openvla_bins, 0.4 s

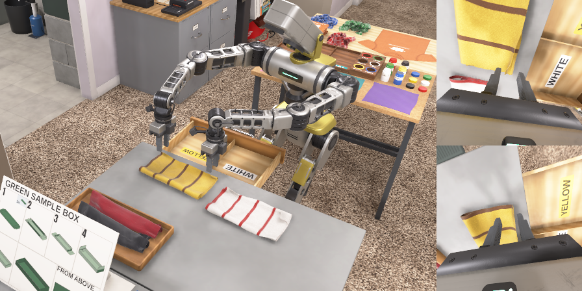R -221 1 1787, -8 82 56, 52 -45 73, 33. L -22 77 1692, -8 83 56, 51 -44 73, 35. Base. Camera 1952, 5 -80 -59

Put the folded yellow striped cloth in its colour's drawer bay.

128 135 131 129 128 127 77 126 136 133 129 129 127 82 128 128 128
